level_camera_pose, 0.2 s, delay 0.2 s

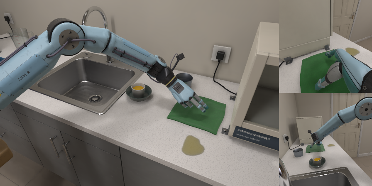R 236 550 686, 62 76 18, 35 -6 -94, 96, tips 15 -12 123, 24 106 124, 7 106 125, -10 40 66, -21 39 60. Camera 600, -2 59 81, 100 3 0
R559637421562576518535494406096t500500500i500500500m500500500r500500500l500500500

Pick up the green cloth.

R562643420564575517533493406096
